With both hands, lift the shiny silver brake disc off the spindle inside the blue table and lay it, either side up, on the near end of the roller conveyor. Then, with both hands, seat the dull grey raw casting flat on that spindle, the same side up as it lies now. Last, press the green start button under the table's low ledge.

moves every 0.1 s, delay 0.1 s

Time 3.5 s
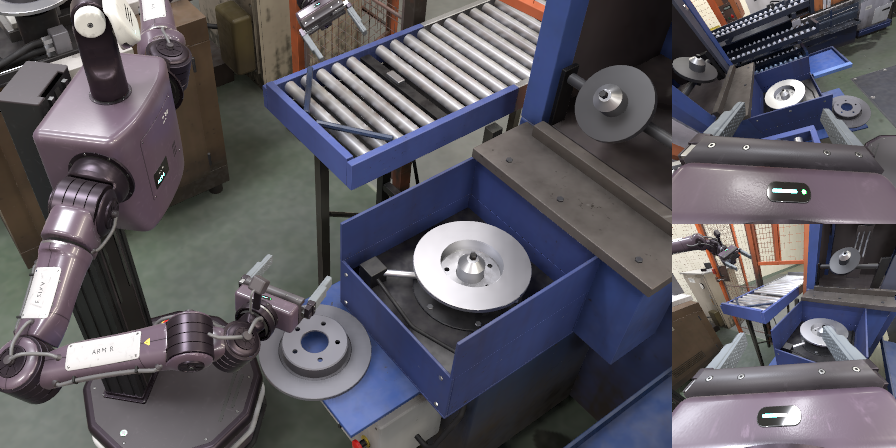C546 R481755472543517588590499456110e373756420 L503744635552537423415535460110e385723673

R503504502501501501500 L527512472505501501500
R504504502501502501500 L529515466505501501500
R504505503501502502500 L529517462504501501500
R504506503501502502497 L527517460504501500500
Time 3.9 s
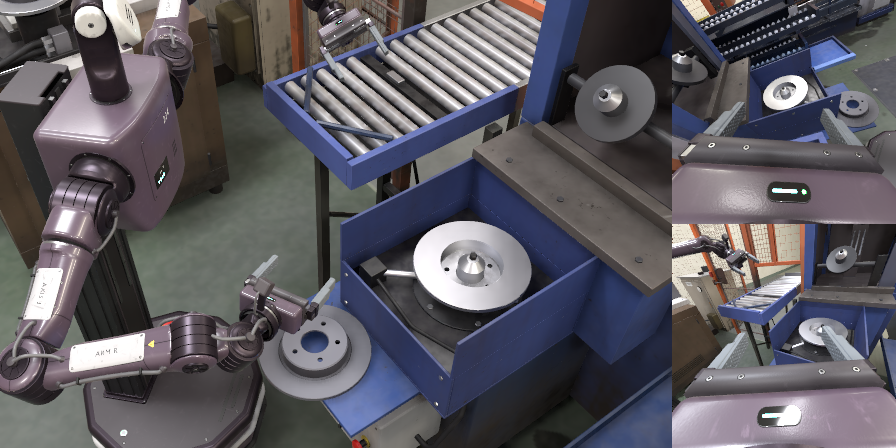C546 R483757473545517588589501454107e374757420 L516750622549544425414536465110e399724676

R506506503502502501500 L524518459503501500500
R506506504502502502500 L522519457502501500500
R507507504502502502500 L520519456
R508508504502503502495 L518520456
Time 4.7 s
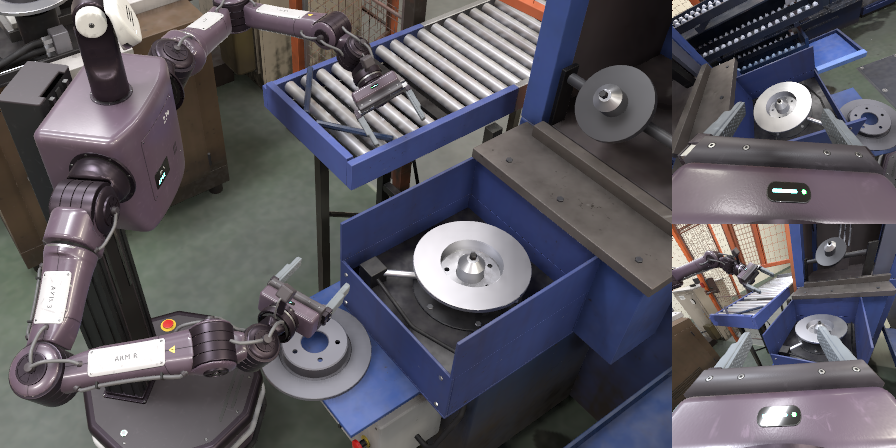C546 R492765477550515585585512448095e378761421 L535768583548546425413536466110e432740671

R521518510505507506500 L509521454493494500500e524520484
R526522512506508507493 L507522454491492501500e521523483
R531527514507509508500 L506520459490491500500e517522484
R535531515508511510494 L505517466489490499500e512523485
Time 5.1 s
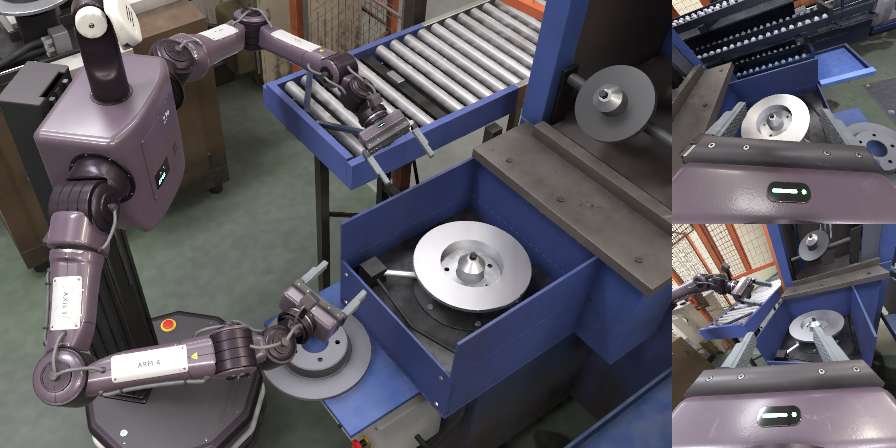C546 R503774482558513580577525441083e384769424 L539778562555538425416531455107e442748664

R535531516509512511500 L504512474489489498500
R534530516509512511494 L503508483490489497500
R532530515509512511500 L501504490490490496500
R531530514510512511494 L500501494491491495497
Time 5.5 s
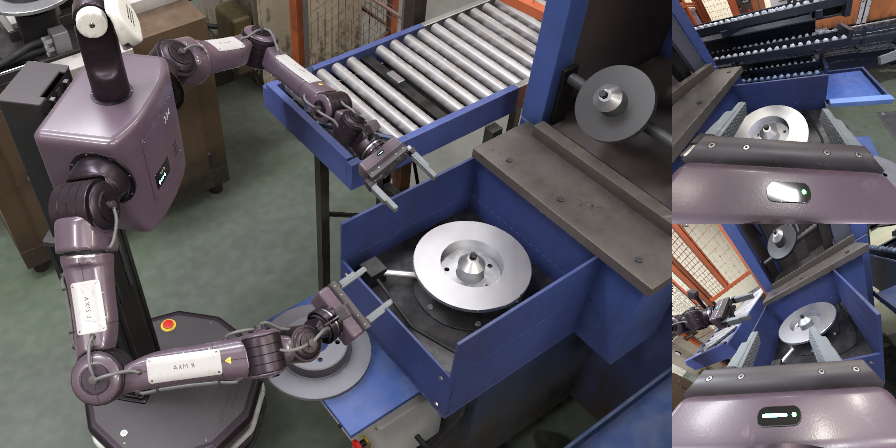C546 R520788489569514571560545434071e394781433 L542784551567525430426525438107e446758658

R529528513510512511500 L500499498492491495500
R527528512509512511494 L500498500492491495496
R525527511509512511500 L500497501492490495506
R523525511509512511494 L500497501492490495500
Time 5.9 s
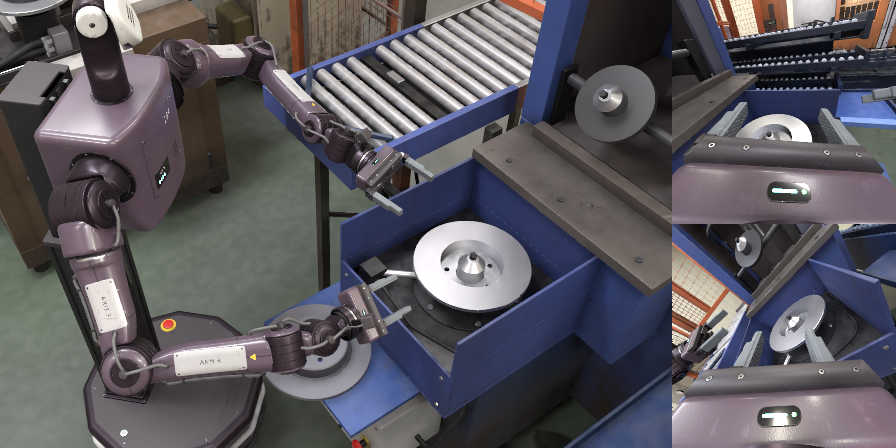C546 R533801495578516561539564433059e402789444 L542784550578511438437521425103e445764656

R521525510509512511500 L501498500492489495500
R520524509510512511497e514513528 L502499498491488497500
R519522508510512511500 L503500494490488498500
R517521508509512511500 L504502489489488499500
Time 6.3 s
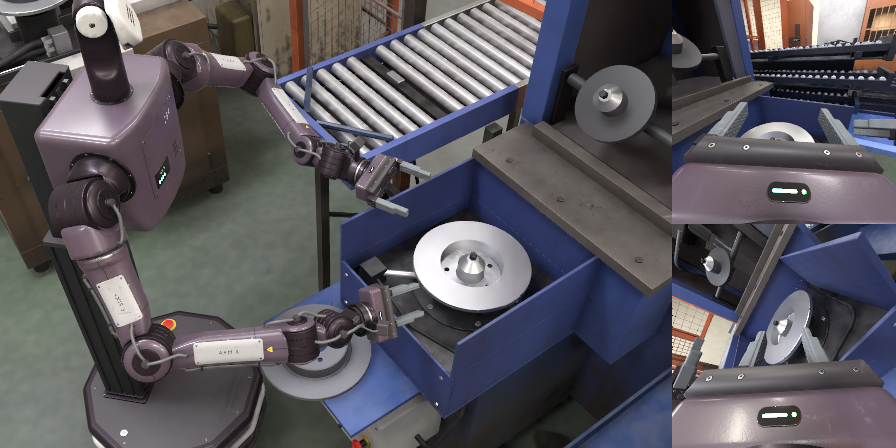C546 R543812500584522549515578439050e408795455 L543783550588499452452513413103e445773650

R514519507508511510500 L504506485487488501500
R511516506508509509500 L504509483486488503500
R508512505507508507500 L503511483487488505500
R507509504505507506500 L502514485487488506500
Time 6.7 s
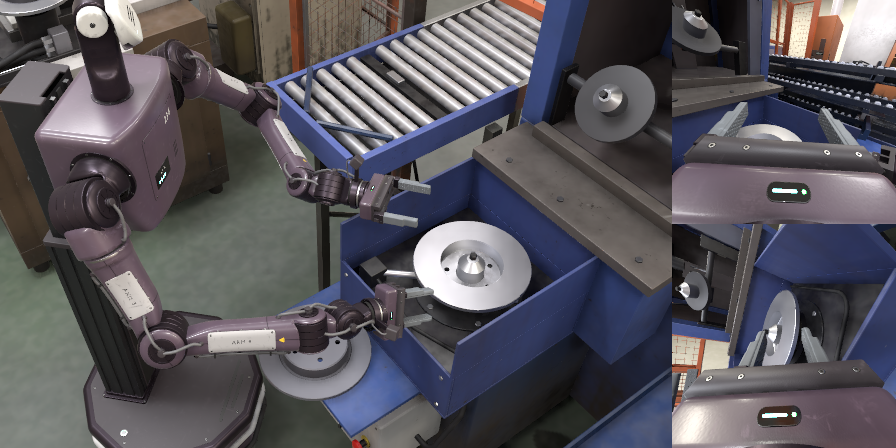C546 R549820503587530540494586449050e413798464 L546787543595494470469494405103e447785635

R506508503504505505500 L500517488487488506500
R505505503504504504500 L499521491487489507500
R504504503503504504500 L497525494488489508500
R504503503503504503500 L495527497488488508500
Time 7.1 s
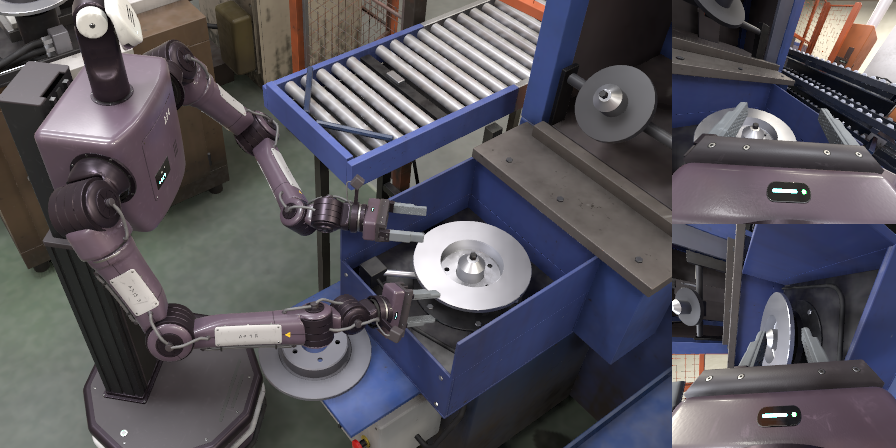C546 R552824505587534535484588456050e415799469 L547796538599500488488473405103e446794617

R504504502503503503500 L493531499489488509500
R503503502502503503500 L491535501490488510500
R503502502501502502500 L488537504491488510500
R503502502501502502500 L484537506493488509500
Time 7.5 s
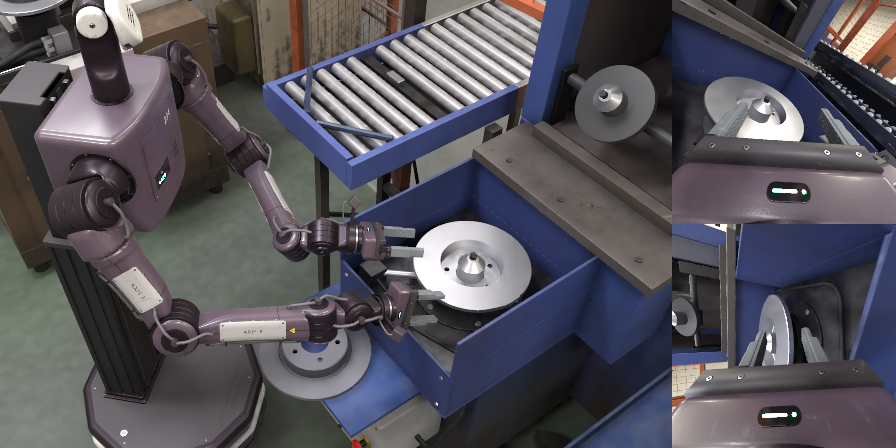C546 R554826506587537532477589460050e417798472 L543811538599514505510457410103e441799603

R502500502501502501500 L484534506494490509500
R501500501501501501500 L485529505495492508500
R501501501501501501500 L488523505497493506500
R501500501 L491516504498495504500
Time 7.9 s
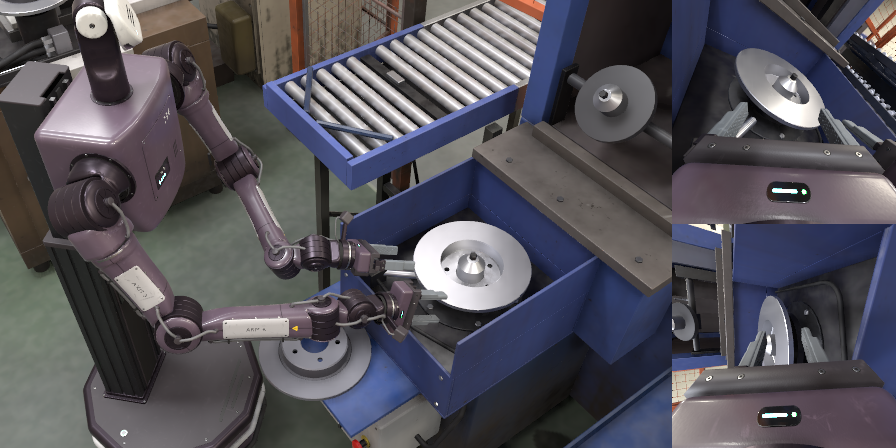C546 R556827506587538531475589462050e419798473 L537825540595527517529452417103e435801594

L494509502499497502500
L497503501499499501500
hold
hold
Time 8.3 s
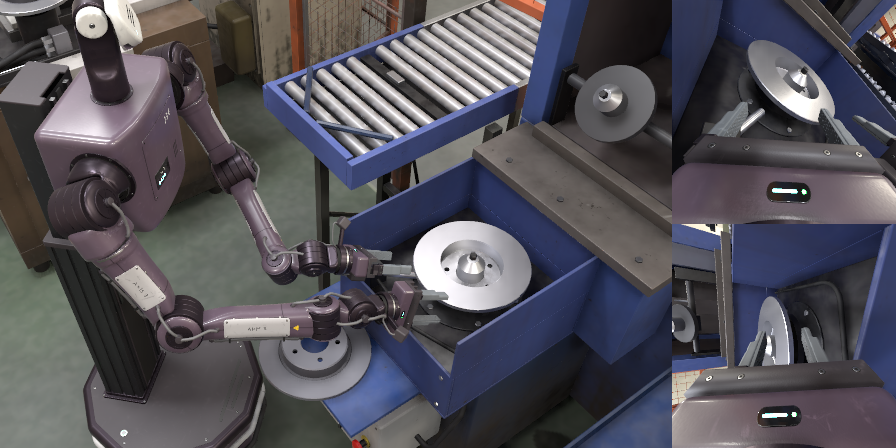C546 R556827506587538530474589463050e419798474 L535829541593530520533451419103e434802591

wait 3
R498498501 L499497501
hold
hold
R500499500
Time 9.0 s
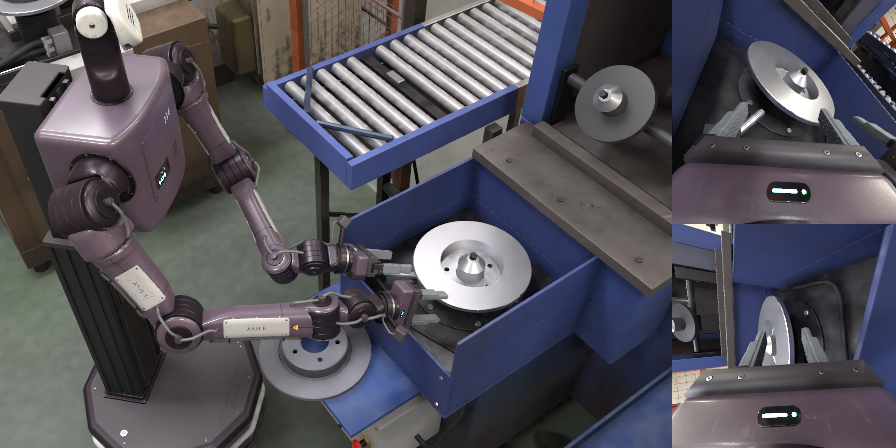C546 R556827506587538530474589463050e419798474 L535829541593530520533451419103e434802591

R504501502 L503501502
R508503504 L509503503
R513505506 L515505504
R517507507 L518506504
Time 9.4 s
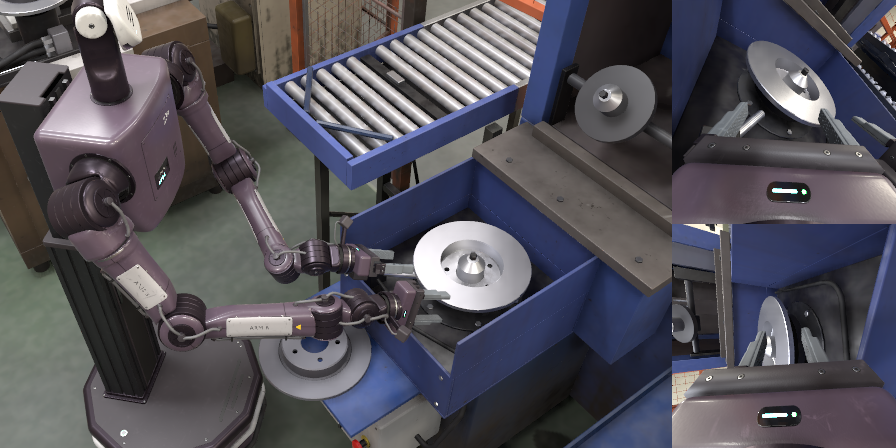C546 R558828507587538530474589463050e421797475 L537829541593530520533451419103e434801591

R517507507 L519505504
R516506506 L518505504
R515506506 L516505505
R515506506 L515504504
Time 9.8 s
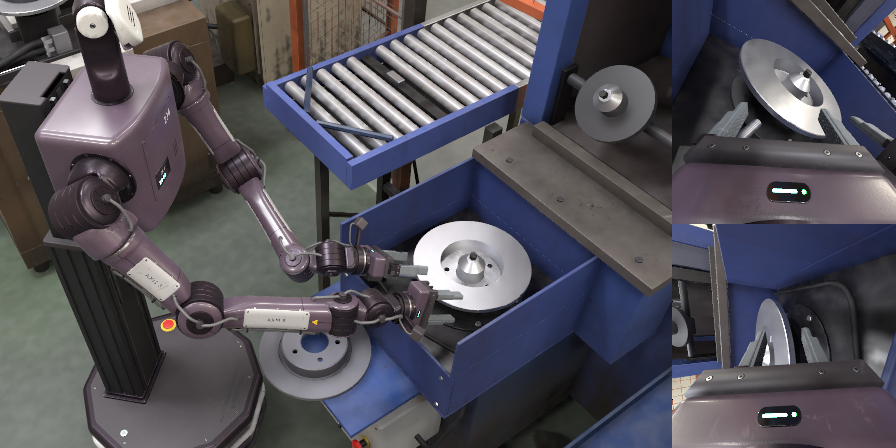C546 R565831509587538531474589463050e430792479 L545832543593530520533451419103e438800589

R513505505 L514504503
R511504504 L513503504
R508503503 L509502503
R505500503 L505501502
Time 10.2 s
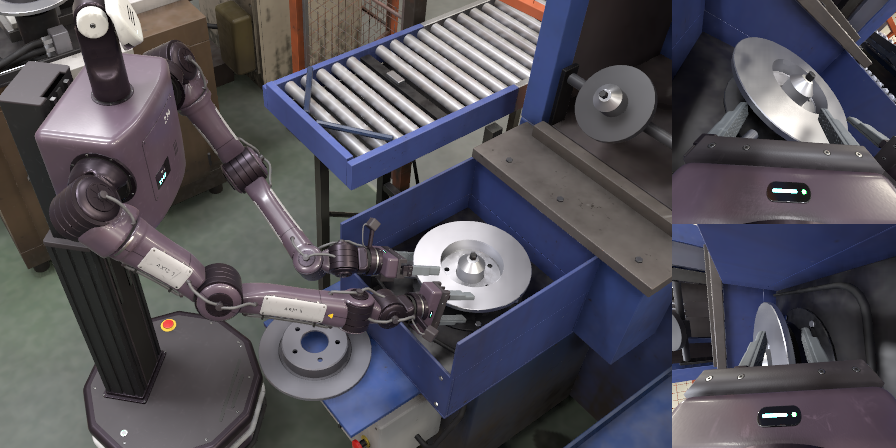C546 R573834512587538531475589463050e439784484 L553835545593530520533451419103e441797587

L502499501
L500499501
hold
R497499500500500500460 L499499501500500500460
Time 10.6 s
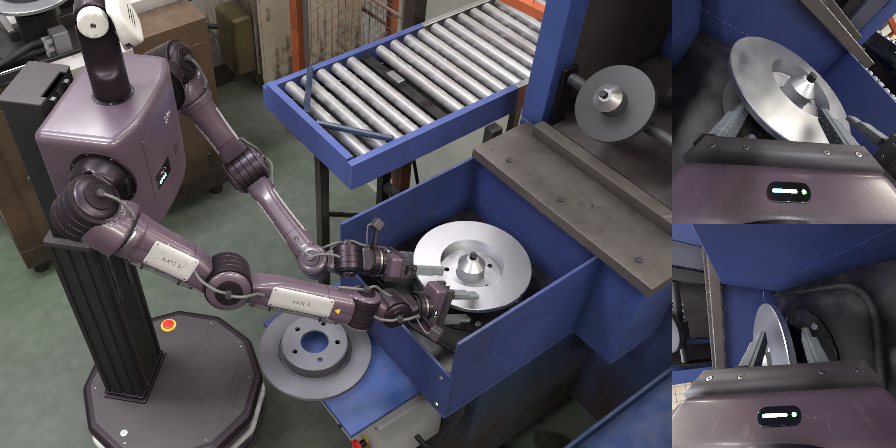C546 R575835513587538531475589463050e443780487 L555835545593530520533451419103e442797587

R497499500500500500460 L499499501500500500460
R497498501500500500460 L499499500500500500460
hold
R497498500500500500463 L499498500500500500460
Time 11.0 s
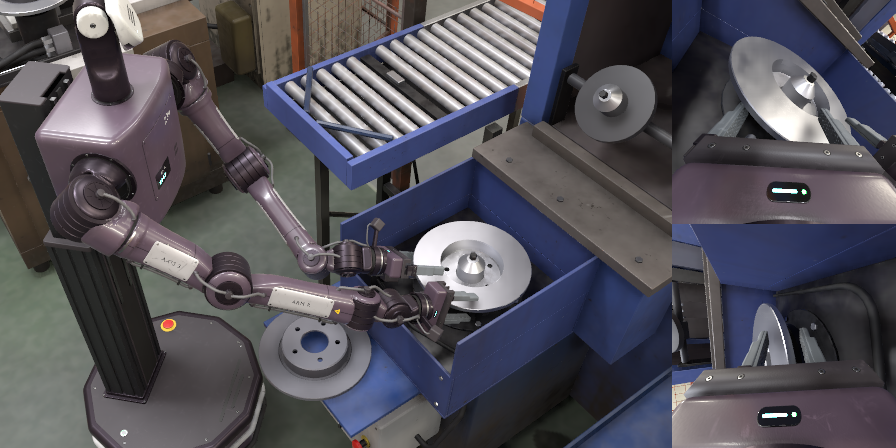C546 R575835513587538531474589463038e443780487 L555835545593530520533451419097e442797587

L499499501500500500460
L499498499501501500460
R497499501 L500499498504501502460
L500499498506501504460
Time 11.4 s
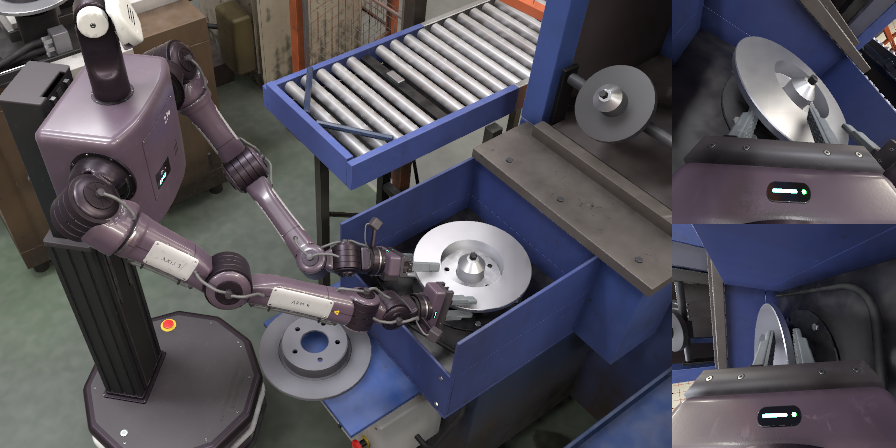C546 R575835513588535531477590464025e443780487 L554835546594528519532446422067e441798588

L501501497507501505460
L501501497507501505460
L501501497507501506460
L501501497507501506460
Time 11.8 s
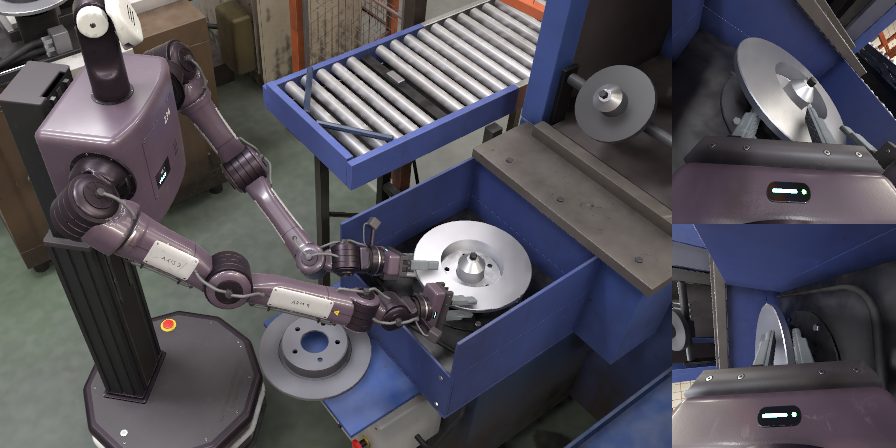C546 R575835512589534531478591464025e443780487 L554835546595526519531444423063e441798588

hold
hold
L501501496
hold
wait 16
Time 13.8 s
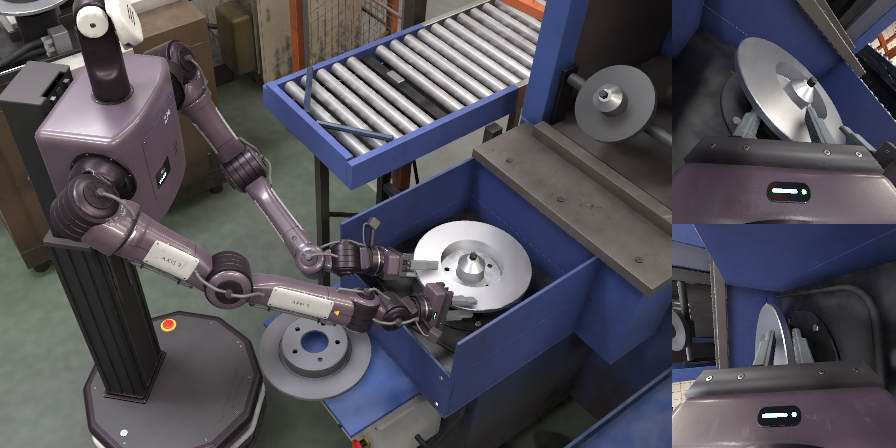C546 R575835512589534531478591464025e443779487 L554835546595526519531444423062e440798588

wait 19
R496499505497499502500 L501499497508501505500
R494497509494497500500 L501497498508500504500
R492495515491494497500 L501496499507500503500
R490494520489492495500 L501494500507500502500
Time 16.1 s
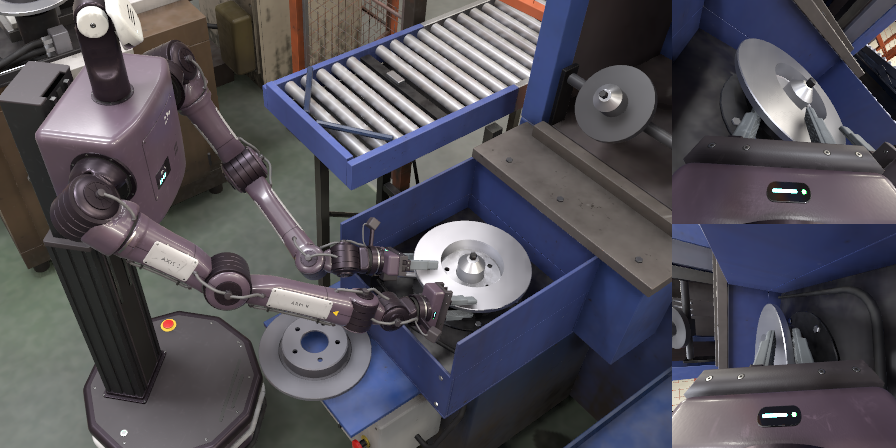C546 R575834512590532530481590461024e442781486 L554834546595525519530444423061e440798588

R490492521487491493500 L501491499506500501500
R491490521487489492500 L501490498506499500460
R492486521486488488500 L501486499506499499460
R492483521487489486500 L501485499506499499460
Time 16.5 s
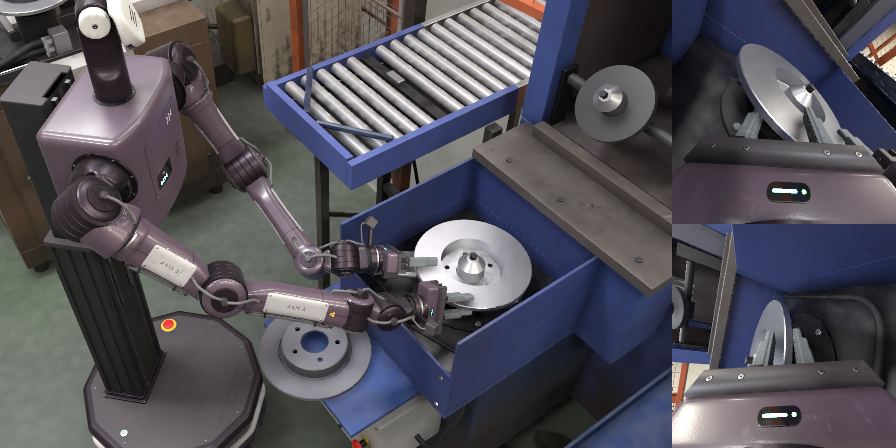C546 R574833514591528531491586449025e439784485 L554834548596520519528442423057e440798589

R493479522489490484500 L501484499507499496460
R493475521491490483500 L501482499508499494460
R493471521492491483500 L500482500508499495460
R494465521493492483500 L500476500510500494460
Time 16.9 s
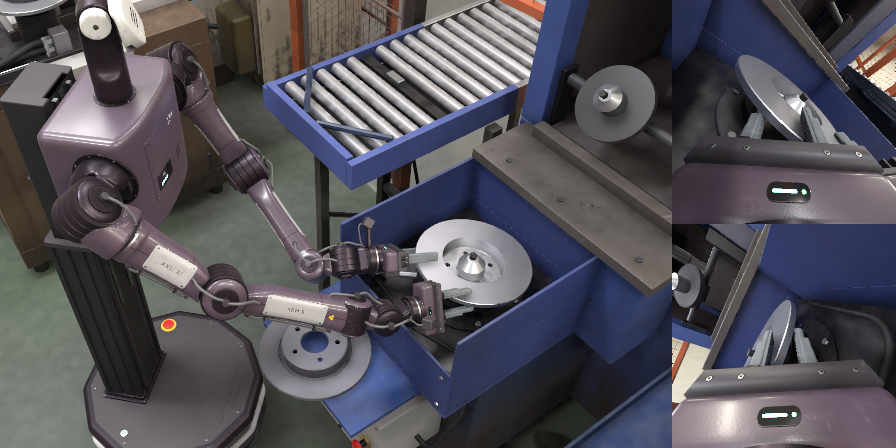C546 R573830515592516535510578439030e439784484 L555830549597511522524441423049e441798588

R494458521494493487500 L500468501511500494460
R494449520 L500459500
R493445519 L499454499
R495440517 L498448497e517488491
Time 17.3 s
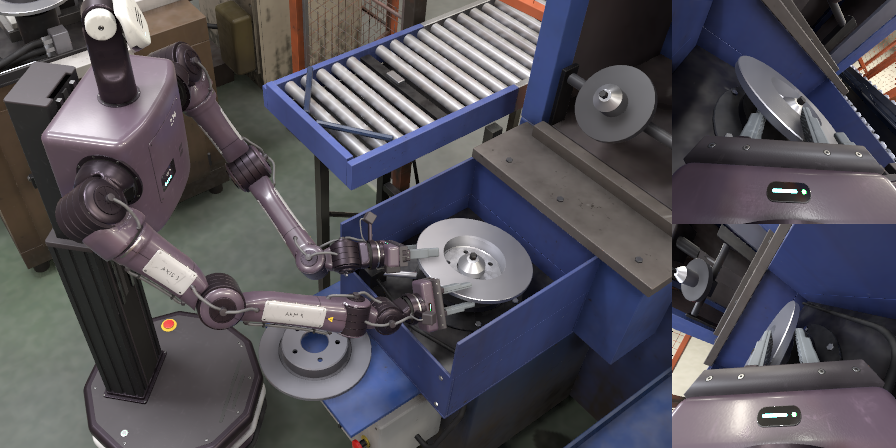C546 R573827516592513537516574435034e436787480 L555828549597514521525438425048e440799593

R498429517499494485500e505494498 L498436495
R499422516 L498428494
R497420515 L496426493
R495421508 L497434488515499490500
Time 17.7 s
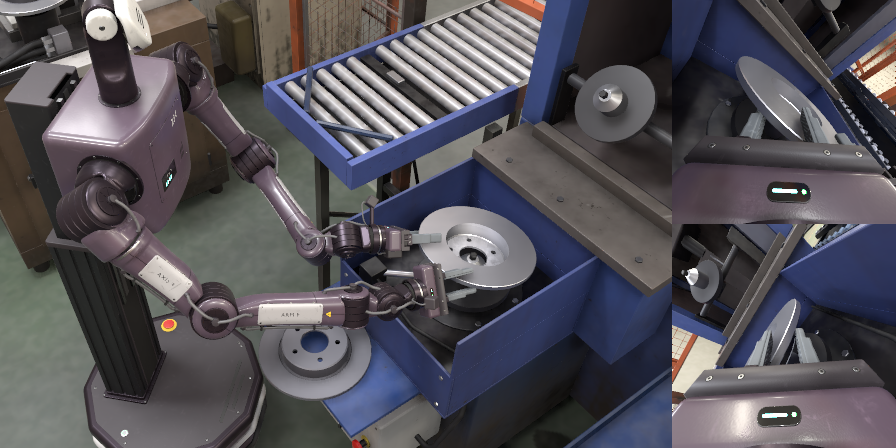C546 R573813518591513540518574435033e433788476 L556814552597514521525438426049e442798599

R496431504 L502445485
R497438505 L503451486
R497444510 L502456490
R495450514 L500463495
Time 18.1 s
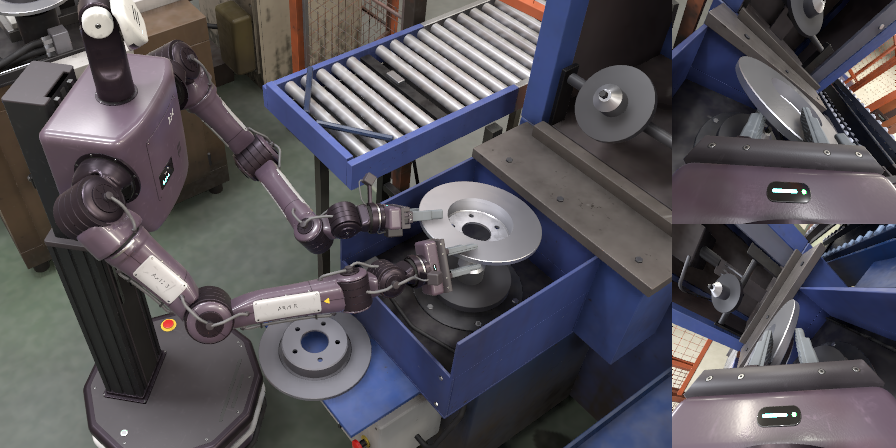C546 R573796517591513540518574435032e433787471 L555797550597512523525437426049e446795597

R493459517 L499472498
R493466516
L499482494
hold
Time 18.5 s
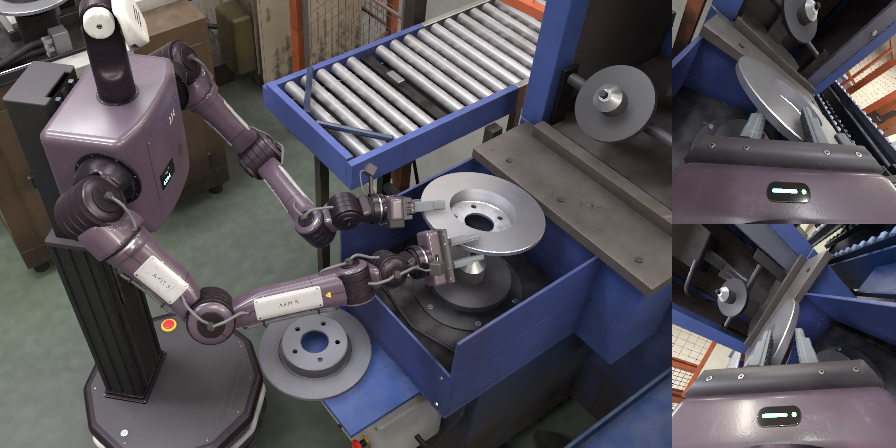C546 R573788517591513539518573435032e434786470 L555790551597512523525437427049e448794597

hold
R493470512 L498482493
R490470518499496486500 L495482498516501492500
R487471525499495486500 L491482504516500492500
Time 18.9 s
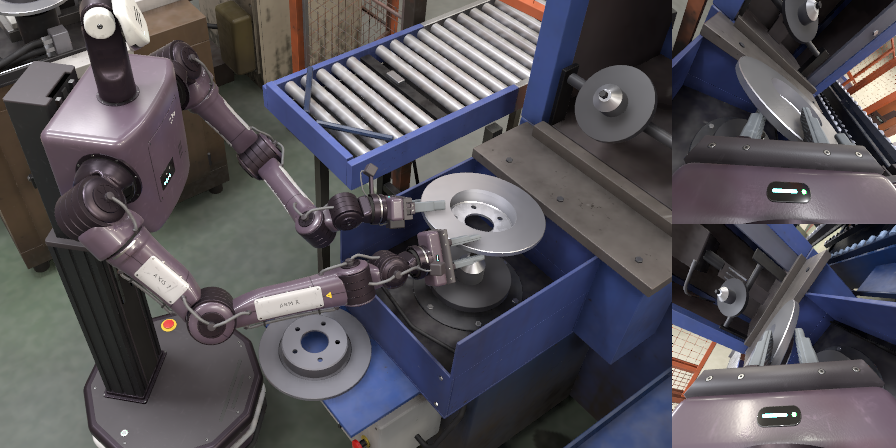C546 R573789517591513540518574435032e434786470 L555790551596512523526437427049e448794597

R483471532499494485500 L486481511516499491500
R481472537500493485500 L483481515516498491500e494504506
R477473541500493485500 L479481519516498492500e485510504
R474474545500493485500 L476481522516497492500e480512506
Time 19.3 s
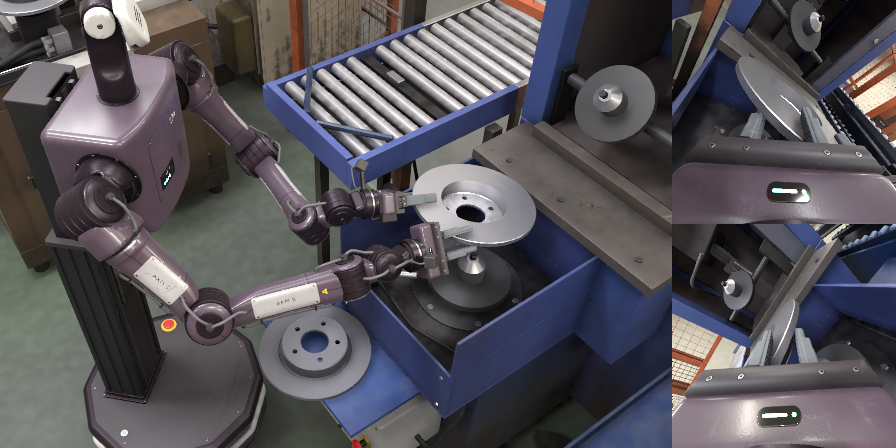C546 R569789525589511543522574437032e432788472 L550790558596510527527438426049e444797601

R471475548500492485500 L473481525516497492500e475513508
R470475550500492484500 L472481527516497492500e470513507
R469475551500492484500e494509519 L471482528515497492500e467512507
R468475550500493485500e494508519 L471482527515497492500e465510506
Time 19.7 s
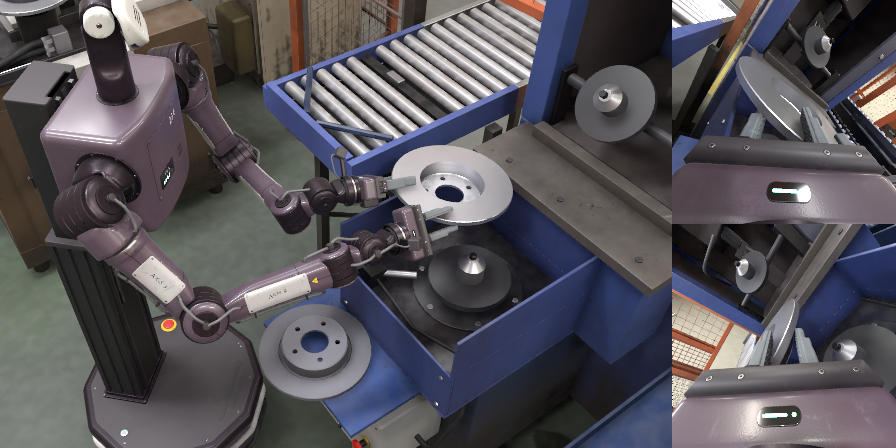C546 R561789539587508549527575440032e429792476 L540790570594508533531440427049e429805604

R468475549500493485500 L471482527515497493500e467507509
R467475548500493485500 L471482526515497493500e469504511
R467475548501494485500 L472482526516497493500e474501518
R467475548501494485500 L472482527516498494500e479498525
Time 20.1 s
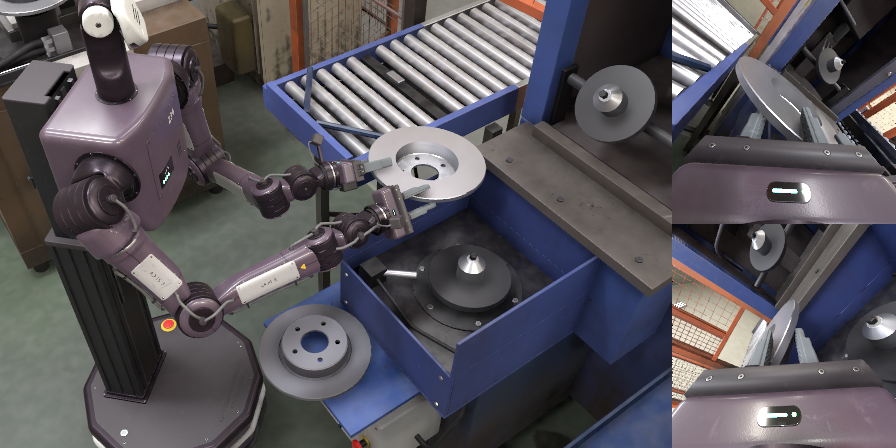C546 R549789558582506556533575444032e425796481 L525790588591506541536440429049e410809606

R466475548501494485500 L472482527516498494500e475497522
R466475547501494484500 L472482527516498494500e474495523
R465475547502494485500 L472482526516498494500
R465475546502495485500 L472482526516498494500
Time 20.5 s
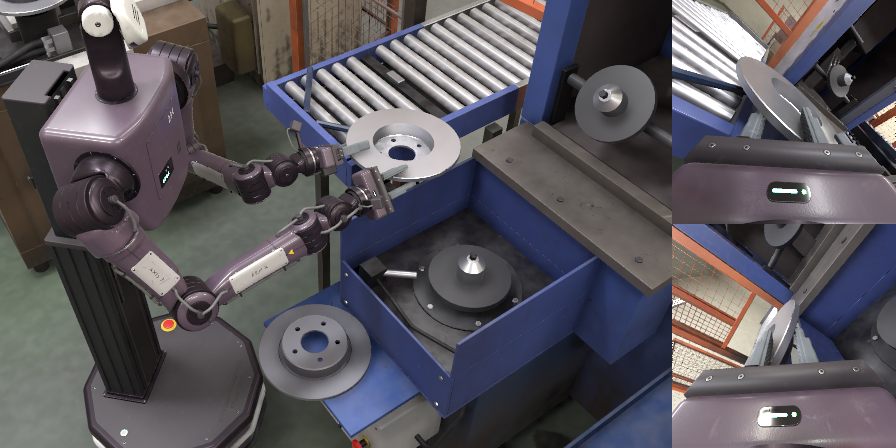C546 R538789575579504561538576447033e421799487 L512789603588504547540440430049e395808614

R466476544502495485500 L474482524516499494500e475489524
R468476541502496485500 L476482522516499495500e474488519
R470476536502496485500 L480482517516499495500e483487521
R474476531502497485500 L484482513e490488522
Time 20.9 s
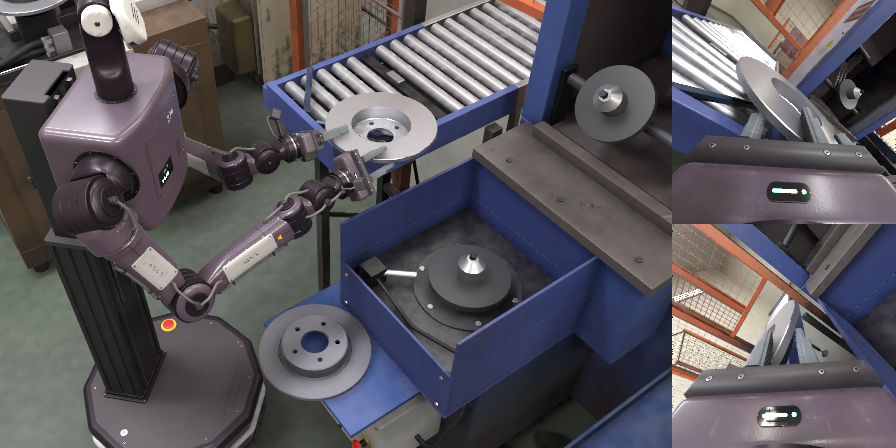C546 R527789591576502566542576450033e418801494 L500789618586502552543441432049e380803623

R478476526502497485500e503498510 L488483509516501496500e495490521
R481477521e508495504 L492483504516501496500e499493517
R485476515e509495502 L497482499e504495513
hold
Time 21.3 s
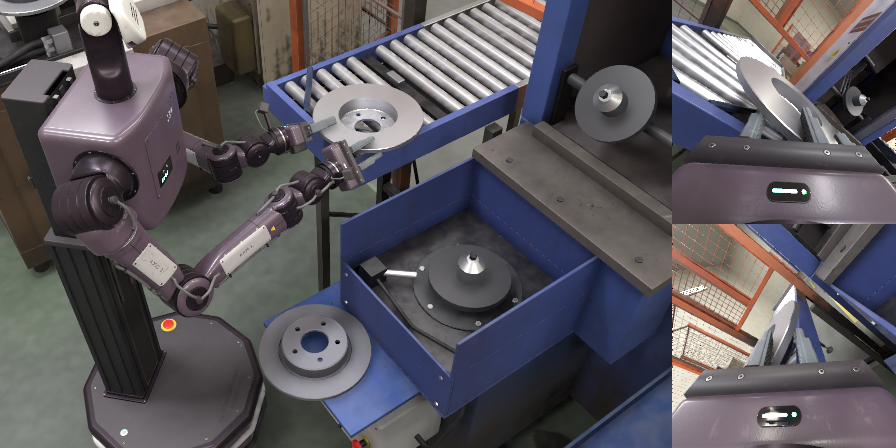C546 R521789599574501567543576452033e418801496 L493789624584501554544441432049e374798628

L502483493515502496500
R490476509
hold
hold
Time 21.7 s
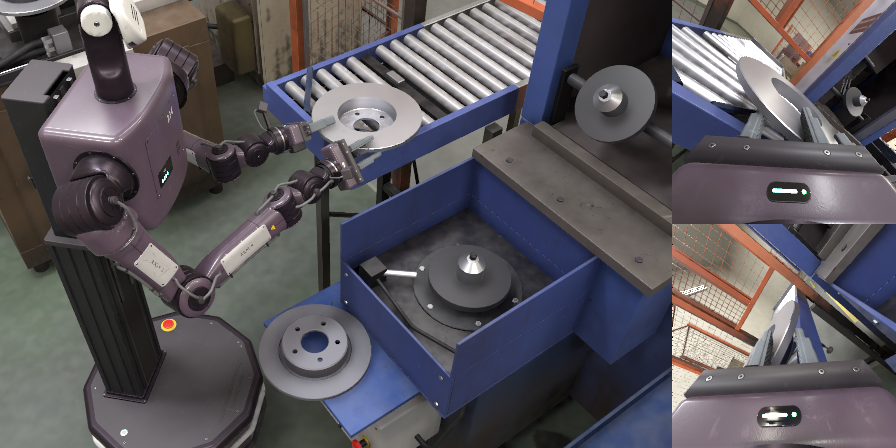C546 R521789599574501567544576451033e418801495 L492789625584501554544441433049e373798628

R490478509 L502485494
R490482509 L503488494
R491487509 L503492494
R491490509 L503494494515502497500
R491491509501498487500 L503495494514503497500
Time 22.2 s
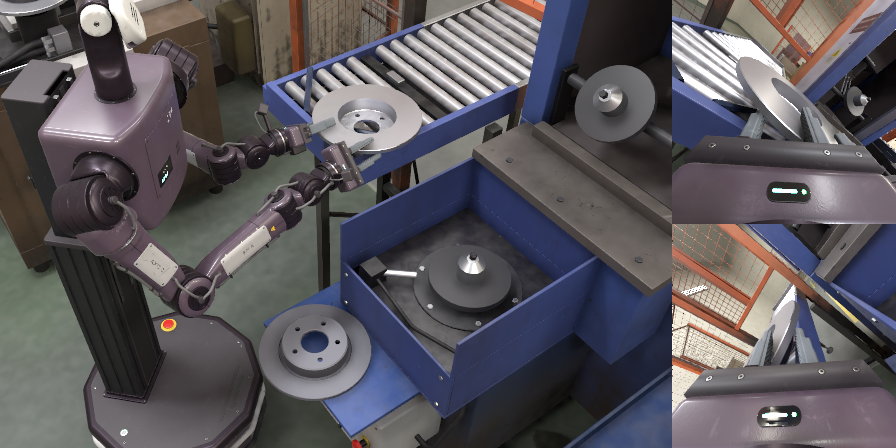C546 R521790600574500567544576452033e418801496 L493791625584500554544441432049e373798628

R491491509500498488500 L503495493513504498505
R490491509498496490500 L502495492510507500500
R489493508496494493505 L502497490508510502509
R489496508497491495500 L502498488507515503500
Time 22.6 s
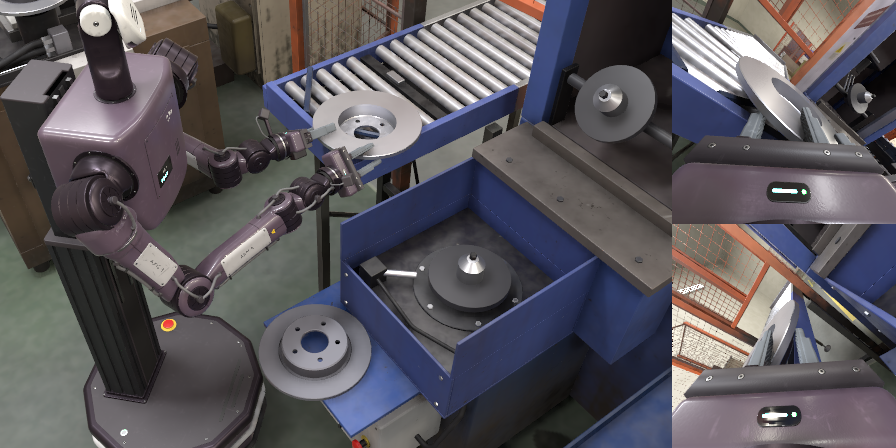C546 R521795600574502567543575450033e418801496 L493795626584502554544441433049e373797629

R488503508499489495514 L500500490506516501514
R489504508500489495506 L499501490506514501506
R497502501500493497500 L498501496504510500500
L500501498502506500500
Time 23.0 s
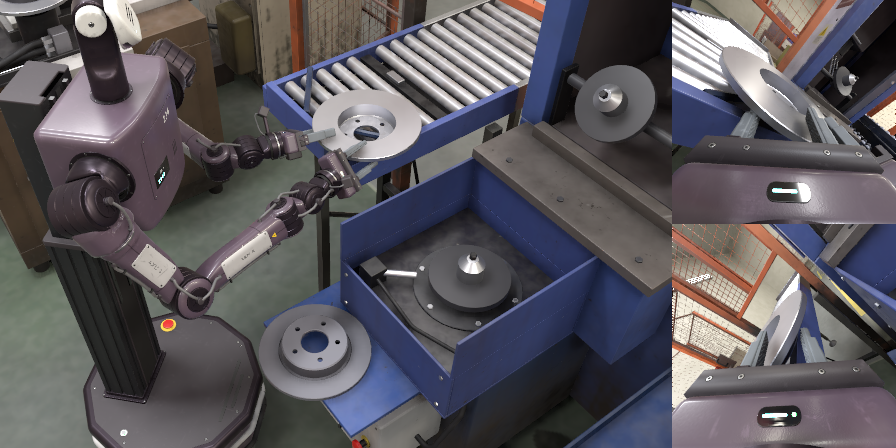C546 R517796602567500574549575456047e419800494 L493796622593501537531445422065e371789641

L500500498
R499499499500499500500
hold
hold
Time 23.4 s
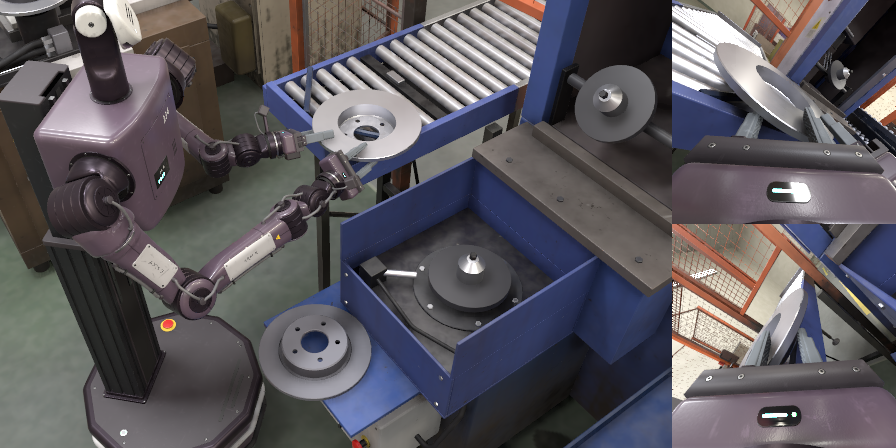C546 R518797602564499577552574457039e421799493 L493796621595500532527446420056e370786645

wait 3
L498498498
hold
R499499499
hold
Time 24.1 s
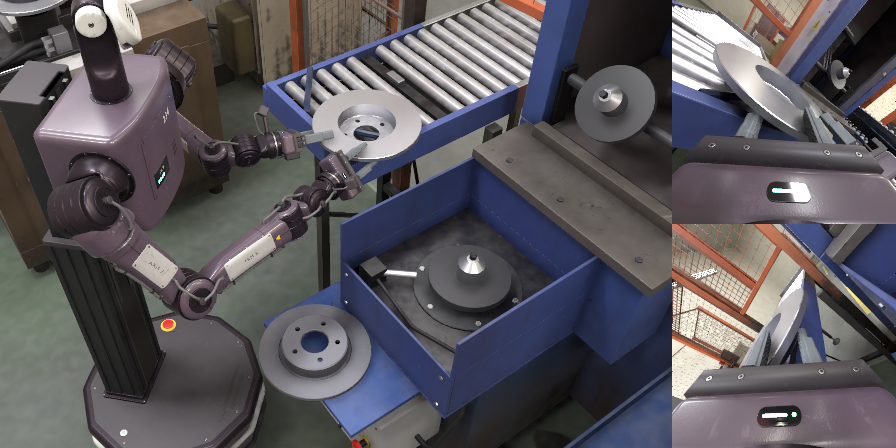C546 R518797602564499577552574457039e421799493 L493796621595500532527447420056e370786645

hold
R497499497500500500505 L497499499500500500503
R496499495 L494499498
R493499493 L491498496
R491499491 L488498495
R490497489500500499497 L485499494
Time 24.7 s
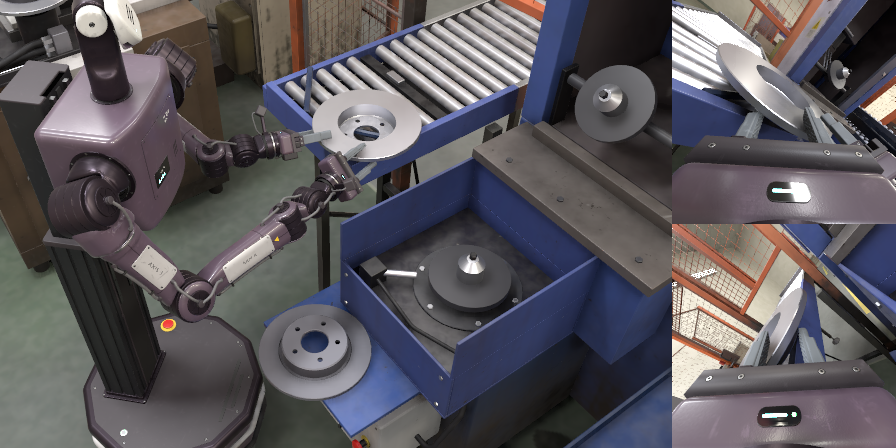C546 R516797600564500577551574457044e419800491 L491796620595500532527447420056e369785645

R488498487 L484498494
R487499485 L482499494
R486499484 L480499493
R484499482 L477499492
